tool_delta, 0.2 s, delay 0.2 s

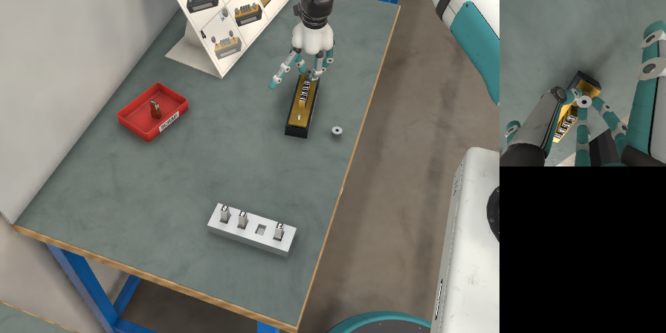R 149 861 964, 0 100 0, 81 0 -58, 22, tips 0 -16 148, 112 -36 130, 16 15 150, -12 15 149, -113 -37 129. Base. Camera 1783, 0 80 61, 100 0 0

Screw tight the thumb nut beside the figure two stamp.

R500502497500500422503t500499500i500500500m501502500r499502500l500500500 B500500500
